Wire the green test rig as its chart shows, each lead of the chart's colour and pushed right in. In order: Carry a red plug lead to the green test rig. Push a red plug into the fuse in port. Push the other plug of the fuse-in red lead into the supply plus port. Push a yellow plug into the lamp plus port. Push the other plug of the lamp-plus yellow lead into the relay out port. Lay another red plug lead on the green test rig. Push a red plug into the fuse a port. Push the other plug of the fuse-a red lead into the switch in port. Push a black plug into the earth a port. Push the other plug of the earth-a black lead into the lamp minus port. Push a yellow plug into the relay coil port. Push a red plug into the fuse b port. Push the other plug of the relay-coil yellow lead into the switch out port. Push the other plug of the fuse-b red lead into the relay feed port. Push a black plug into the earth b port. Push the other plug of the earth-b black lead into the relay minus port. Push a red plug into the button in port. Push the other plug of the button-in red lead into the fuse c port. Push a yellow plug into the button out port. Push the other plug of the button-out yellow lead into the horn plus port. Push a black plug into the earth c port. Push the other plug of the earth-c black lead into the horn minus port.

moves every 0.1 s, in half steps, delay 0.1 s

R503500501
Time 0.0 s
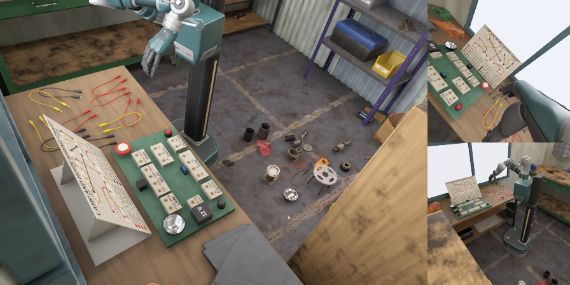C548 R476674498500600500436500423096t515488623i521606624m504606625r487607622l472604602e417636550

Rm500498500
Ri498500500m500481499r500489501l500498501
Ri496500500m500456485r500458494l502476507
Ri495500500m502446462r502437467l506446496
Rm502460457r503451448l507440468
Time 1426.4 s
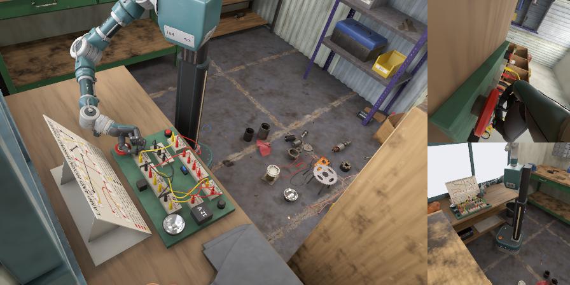C548 R460735444555534424581500558000t516536606i519556607m507545563r490543556l478542551e394696541

hold
hold
R501510502
R501512502
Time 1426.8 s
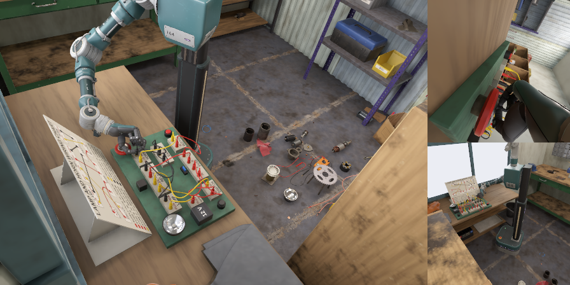C548 R460735444555534424581500558000t517536605i519556607m507545563r490543556l478542551e394696541

hold
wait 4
R503514501
R503516503
hold
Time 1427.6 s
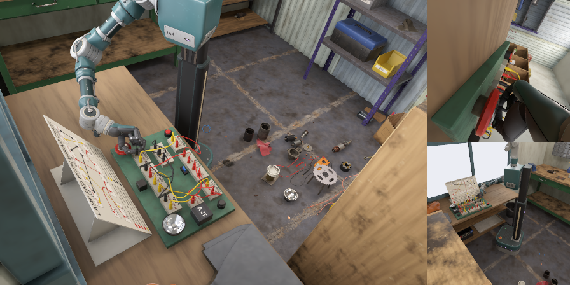C548 R460735444555534424581500558000t517536605i519556607m507545563r490543556l478542551e395696541

hold
hold
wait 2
R499514503t506515493i503486492
R498516501
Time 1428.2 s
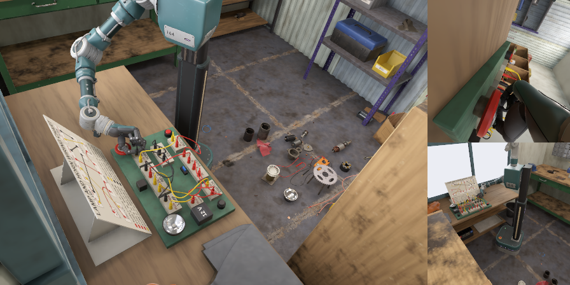C548 R460736444555534424581500558000t516536605i519556607m507545563r490543556l478542551e395696541

hold
R501510502
hold
hold
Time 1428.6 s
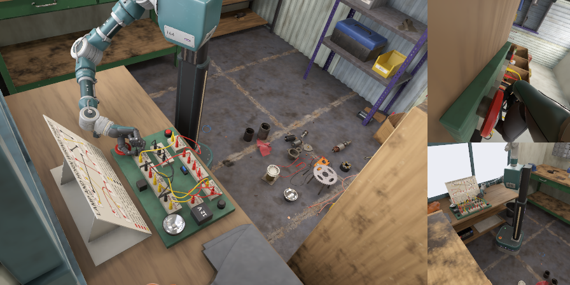C548 R460737444555534424581500558000t517536606i519556607m507545563r490543556l478542551e395696541

hold
hold
R501510502
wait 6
R503514501
hold
R503514501
hold
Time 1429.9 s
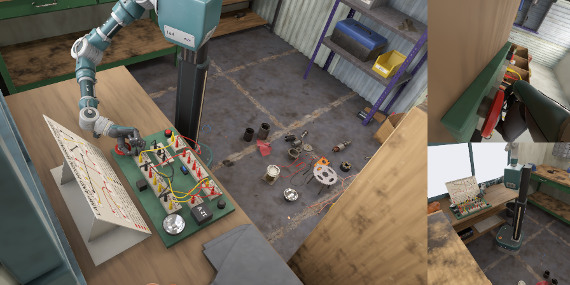C548 R460737444555534424581500558000t517536605i519556607m507545563r490543556l478542551e395697541

R503514501
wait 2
R503512501
R503510501
R503508501
R503506503
R503504503
R503502501
R503500501
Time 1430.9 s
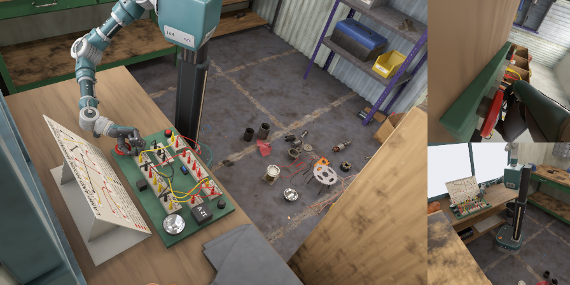C548 R460737444555535424581500558000t518536606i519556607m507545563r490543556l478542551e395696541

R505500502
hold
hold
hold
hold
hold
R503498501
R503496501
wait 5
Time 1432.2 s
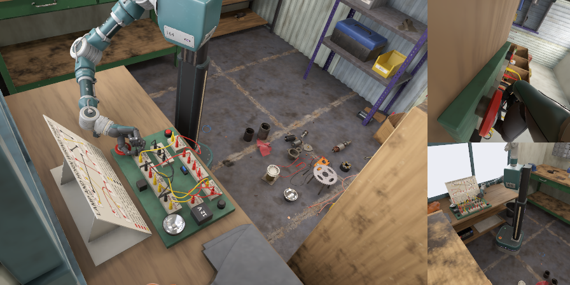C548 R460736444555534424581500558000t519536606i519556607m507545563r490543556l478542551e395696541

Rt501508496i501493496
Rt499500500i500499500
Rt500499500i500501500
Rt500499500i500501500
R504500501t500498499i500502499
Rt500497500i500502499
Rt499495500i499506500m500499504r500498504l500499503
Rt498495500m500498507r500499503
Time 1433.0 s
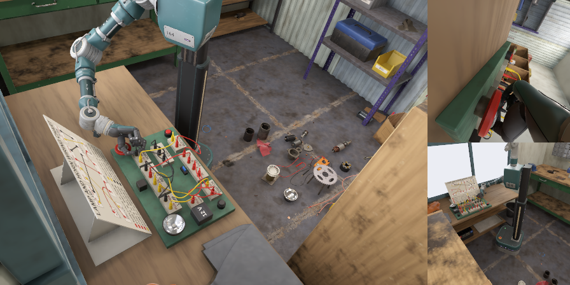C548 R460736444555534424581500558005t519532606i518559607m507545563r490543556l478542551e395696541

Rt499499500m500498507r500498507l501498506
Rm500500506r500499504l500499503
Rt500502500m500501504r500500504l500500503
Rm500501503r500500502l500500502
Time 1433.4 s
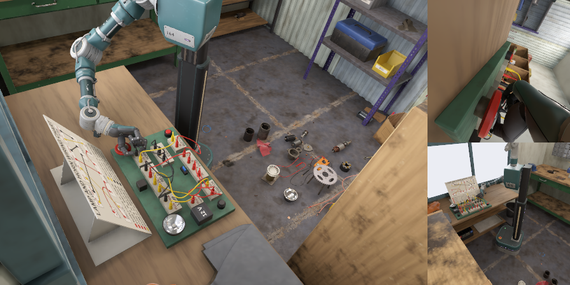C548 R460736444555534424581500558009t518529606i518564608m507543571r490541562l478540556e395696541

Rr500500502
hold
Rr500500501l500500501
Rr500499501
Rr500499501l501499501
R501498502
R498494505
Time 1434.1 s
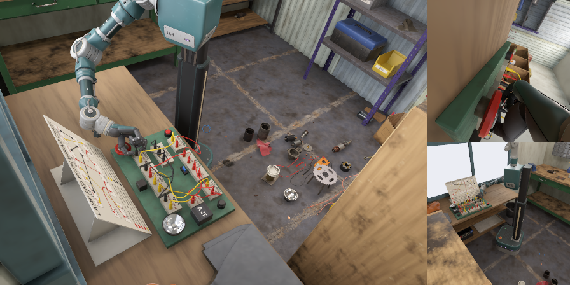C548 R460736444555535424581500558009t518530606i518564608m507544574r490540566l479539559e395696541

R494488508
R493482511
R493478511
R493476511
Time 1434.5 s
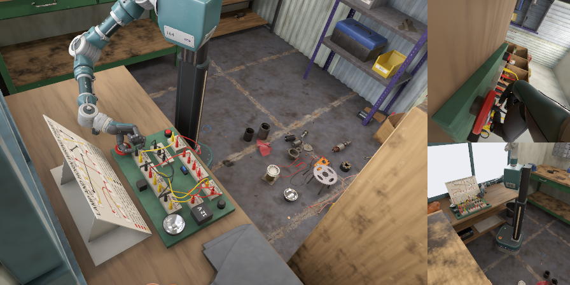C548 R458734446554534424581500558009t518530606i518564608m507544574r490540566l479539559e393695543

R495476510
R498476511
R496476512
R494476513
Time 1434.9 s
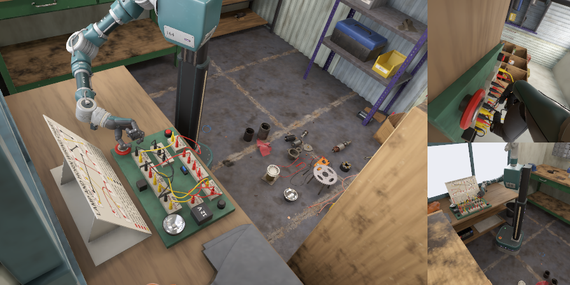C548 R457729448554535424581500558009t518530606i518564608m507544574r490540566l479539559e390693545

R495478510
R499484509
R499490504
hold
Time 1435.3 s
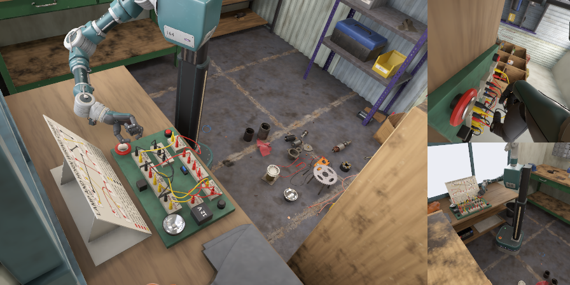C548 R456725450554535424581500558009t518530606i518564608m507544574r490540566l479539559e388691547

R503498501
hold
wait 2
R493488511503500501500
R483472525506502504500
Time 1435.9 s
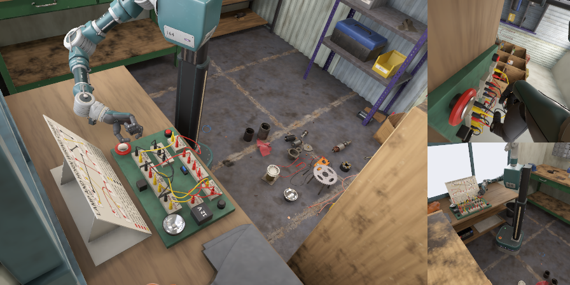C548 R455725450555535424581500558009t518530606i518564608m507544574r490540566l479539559e388691547

R472452541509504508500
R466438556511504509500
R461436566514508510500
R463442572516510509500
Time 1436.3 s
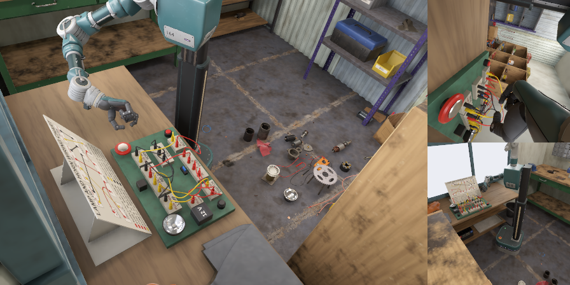C548 R449715459550543425583500556009t518530606i518564608m507544574r490540566l479539559e380683554

R466446575518512509500
R471448569518512509500
R483468544513508506500
R495488516
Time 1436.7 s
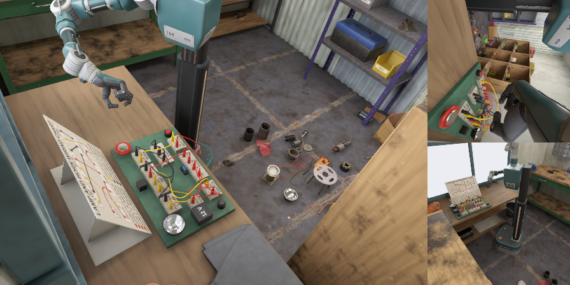C548 R441704475540555427588500548009t518530606i518564608m507544574r490540566l479539559e372667570

R503500501
R504500499500500500500
hold
hold
